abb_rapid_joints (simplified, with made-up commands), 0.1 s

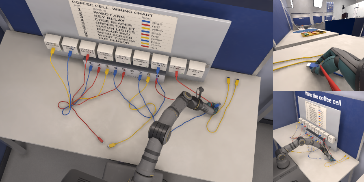R joints 8 64 -12 67 117 -54 2, 583 -316 11, 55 -54 -64, -70 -71 0, 4, tips 13 26 105, 13 48 106, 6 37 57. Torso joints 508. Base. Camera -87 -19 1755, 36 7 -93, 20 -98 0
MoveAbsJ [8.2,63.7,-11.9,67.1,116.9,-53.8,2.0], v10, fine, tool0;
g_MoveTo 3.8;
Set_thumb [13.2,25.9,105.0];
Set_index [13.4,47.8,106.2];
Set_middle [5.6,36.9,56.9];
Set_torso [507.7];
Set_base [0.0,0.0,0.0];

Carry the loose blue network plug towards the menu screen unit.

MoveAbsJ [6.7,60.3,-13.6,70.7,118.1,-53.2,1.5], v150, fine, tool0;
g_MoveTo 0.0;
Set_thumb [14.1,42.8,99.8];
Set_index [16.1,30.6,99.2];
Set_middle [5.6,36.9,54.1];
Set_torso [508.7];
Set_base [0.1,0.0,0.0];
